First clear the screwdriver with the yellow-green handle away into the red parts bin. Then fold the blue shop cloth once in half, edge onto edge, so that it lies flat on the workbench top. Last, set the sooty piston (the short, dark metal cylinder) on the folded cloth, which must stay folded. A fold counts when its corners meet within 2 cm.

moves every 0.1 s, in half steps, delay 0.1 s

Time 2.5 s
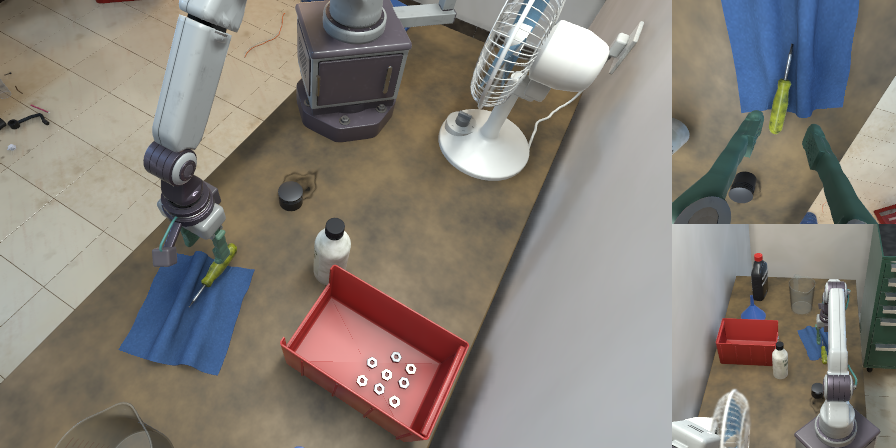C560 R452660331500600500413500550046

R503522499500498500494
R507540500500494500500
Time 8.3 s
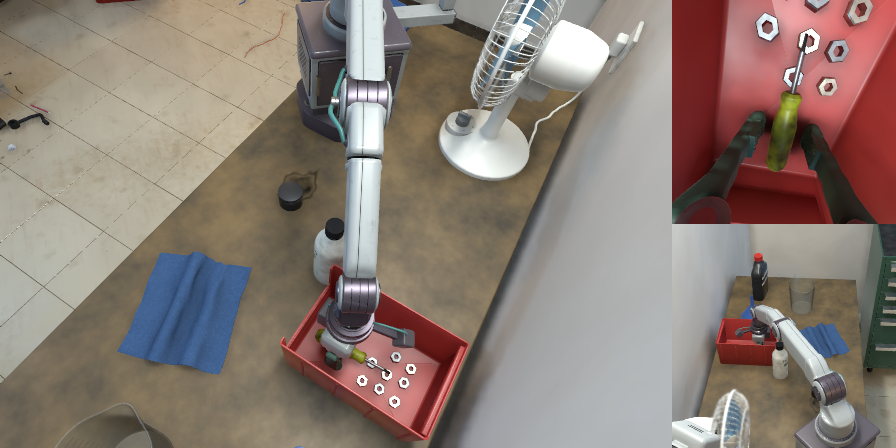C560 R510678294500600495448496415042

R499466502
R501438503
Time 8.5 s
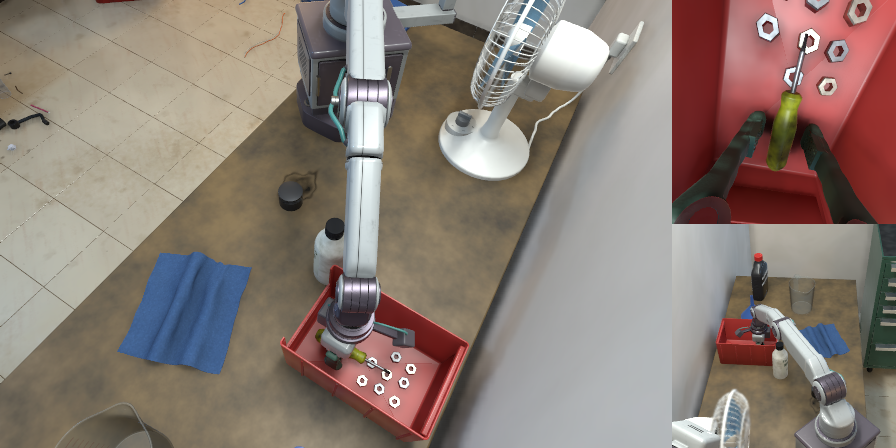C560 R510677294500600495448496415042

R499416504
R498402506500502500500
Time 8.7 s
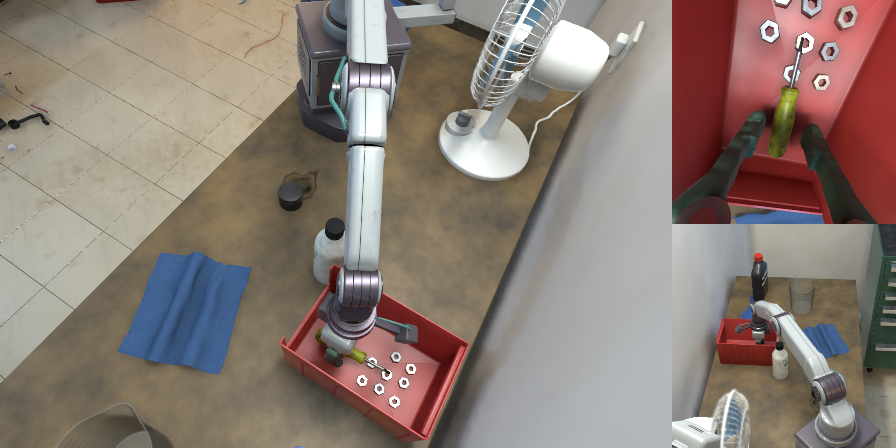C560 R510671294500600495448495415042

R493402510500506500500
R481414518500516500500
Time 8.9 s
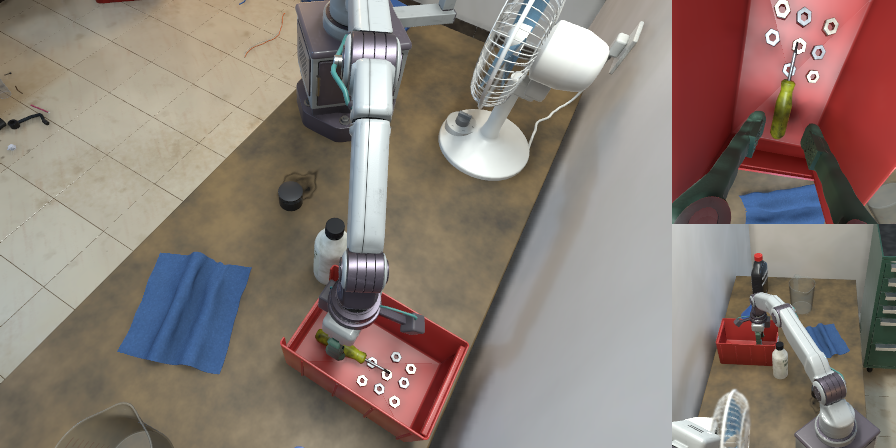C560 R510661295500600494448495415042

R467430528501526498500
R449452538501540498500
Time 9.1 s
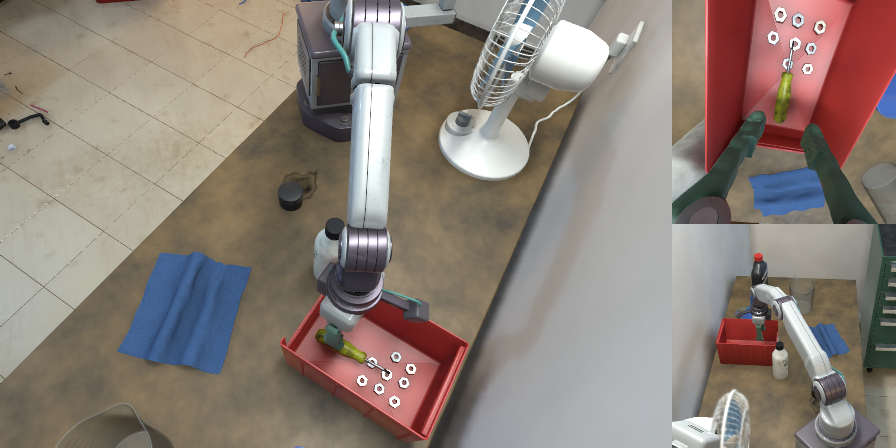C560 R508651296500600494443495418042

R433470547499552497500
R419490554499564497500
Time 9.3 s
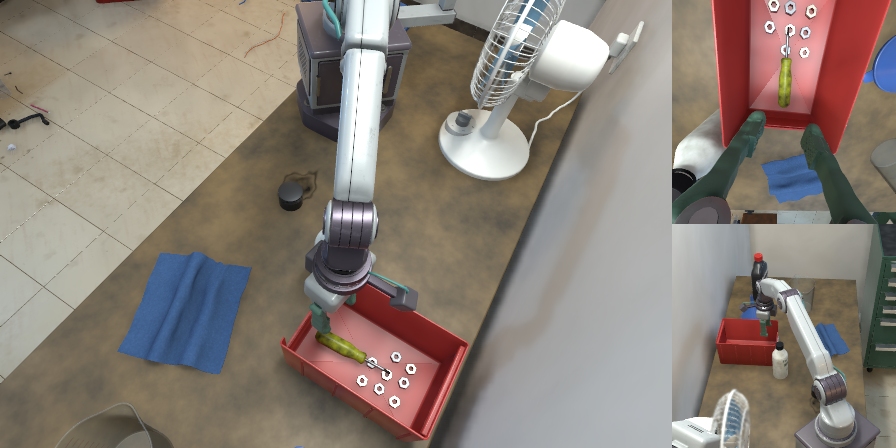C560 R503645300500600494432495427042

R413504560499570497494
R409518562501572496500
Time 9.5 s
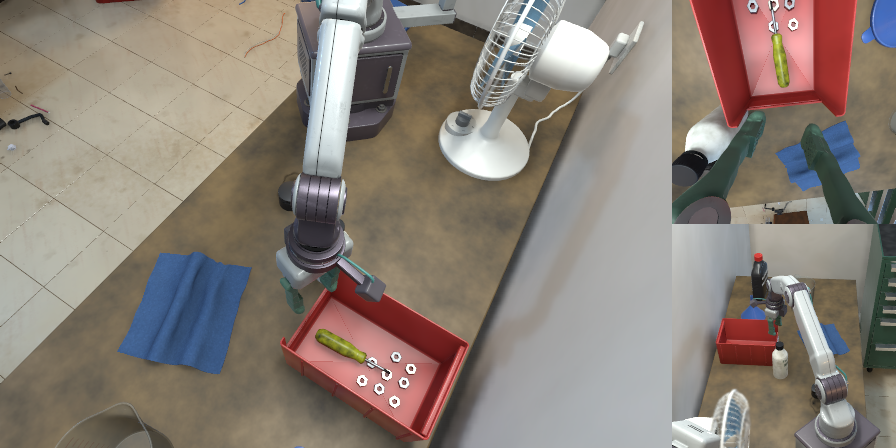C560 R494644306499600494417496445042

R410528560502572497488
R414538558501568498500
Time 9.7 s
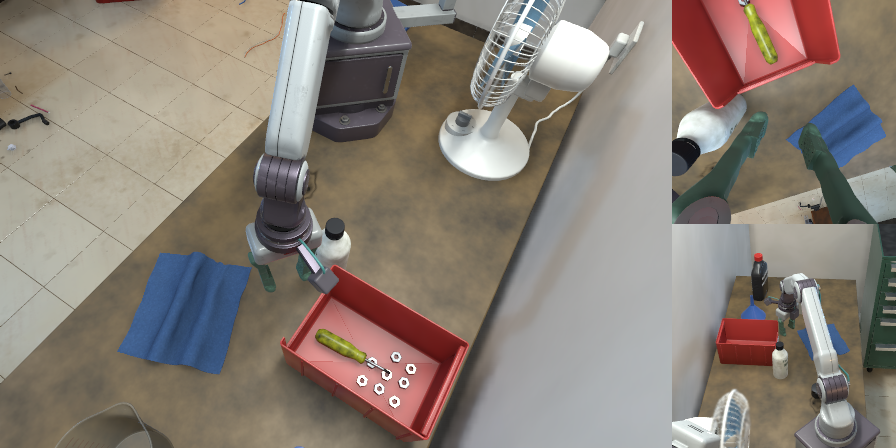C560 R484646313500600494405498469036

R421540554501562498497
R443532539501546498500
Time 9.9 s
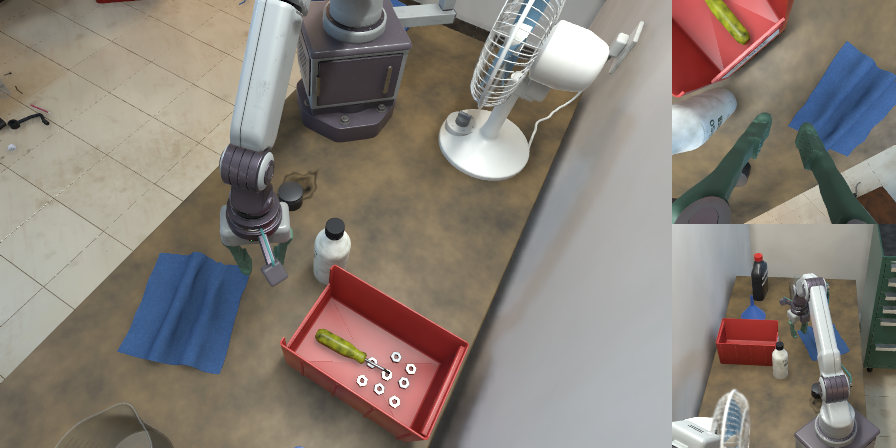C560 R475650319499600494400499495029

R465522525501528498500
R483512511500514500500
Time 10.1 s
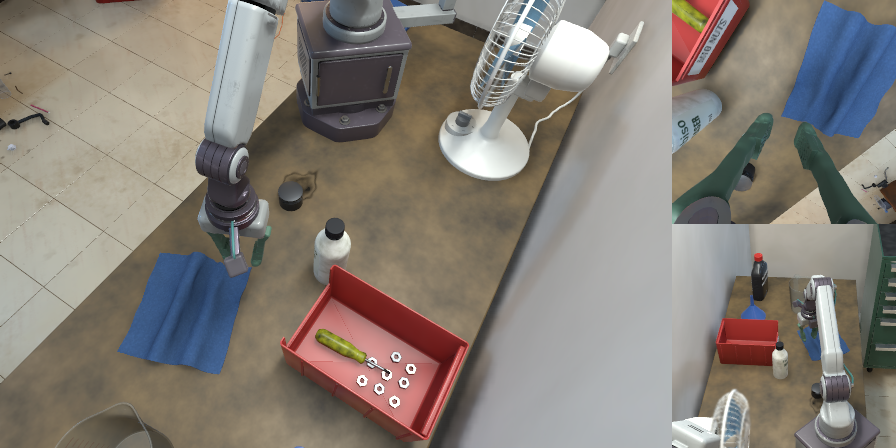C560 R468653324499600495401500514026

hold
R500500500
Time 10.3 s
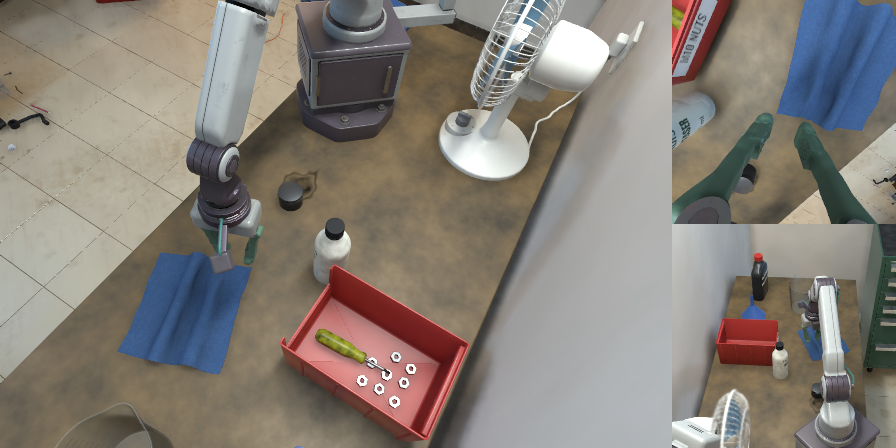C560 R466655325499600495402501520026

hold
R501500498
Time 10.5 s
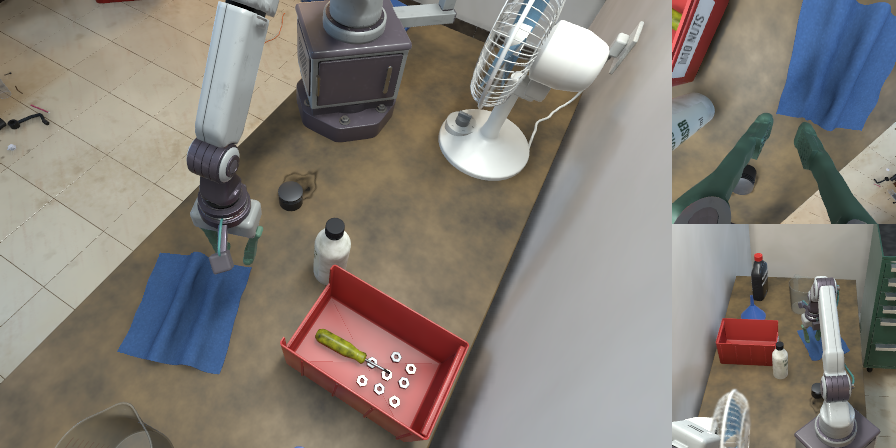C560 R466655325499600495402500520026

R499508490497500501500
R496522481494500501500
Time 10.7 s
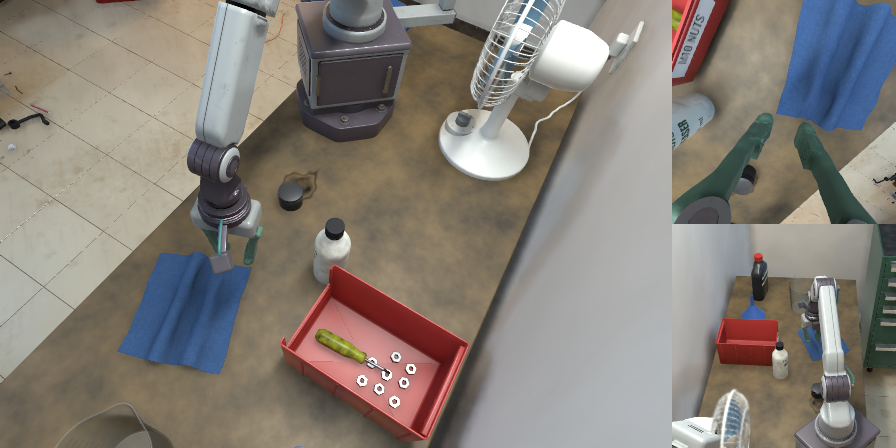C560 R466655325499600495402500520026

R492540461489498502500
R489554445481498504500
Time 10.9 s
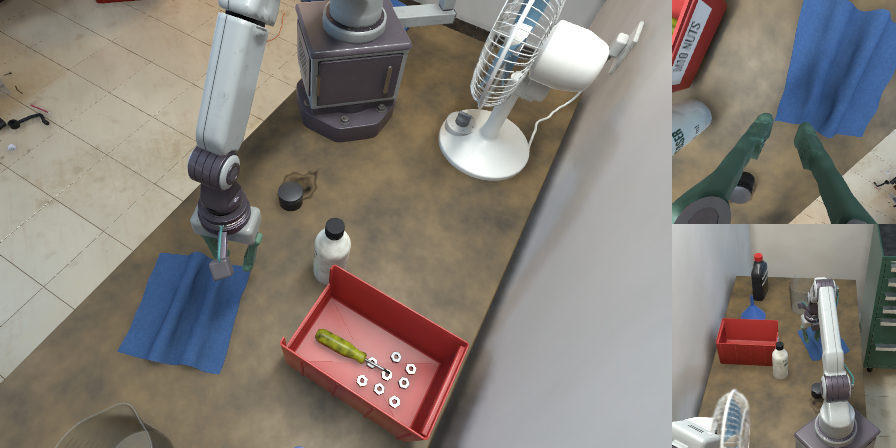C560 R465658322498600492402500520026

R489562440479500503500
R489562445481500504500
